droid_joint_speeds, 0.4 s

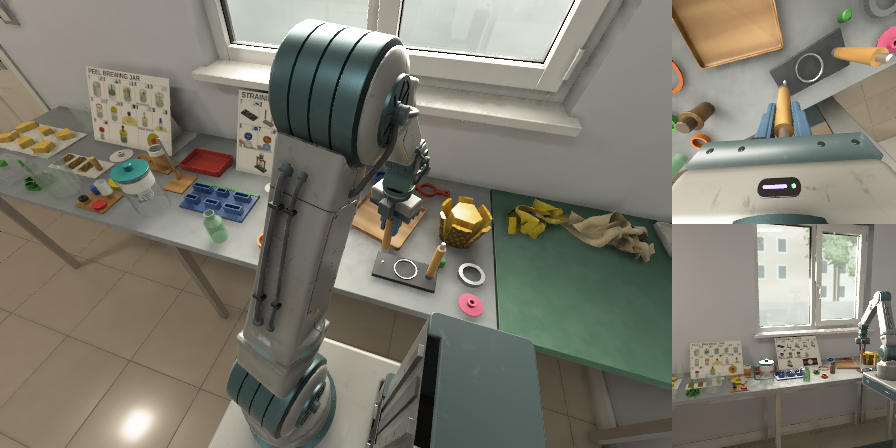R joints 106 19 4 117 -2 45 -165, -31 -420 176, 0 0 -100, -90 43 0, 21. Torso joints 500. Base. Head -72 49. Camera -52 75 734, 21 -63 -75, -95 -32 0

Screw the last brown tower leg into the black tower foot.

[0.02, 0.01, 0.01, -0.01, 0.01, 0.00, -0.05, 1.00, 0.000, 0.000, 0.000, 0.000, 0.00, 0.00]
